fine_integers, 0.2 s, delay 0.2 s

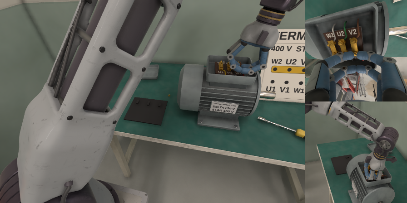R 786 -354 228, -11 21 -97, -14 -97 -19, 4, tips 18 -11 131, 18 9 130, -18 6 130, -18 -6 130. Base. Camera 275 -214 535, 70 24 -68, 25 -96 -7
78638,-35390,22791,-29264,1907,1845,440,1818,-1121,13112,1842,920,13027,-1842,631,12984,-1842,-627,12973,0,0,0

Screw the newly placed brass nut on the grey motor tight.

78805,-34781,22640,-28527,6263,1342,54,1816,-627,12816,1692,331,12745,-1842,300,12813,-1842,-297,12802,10,1,1
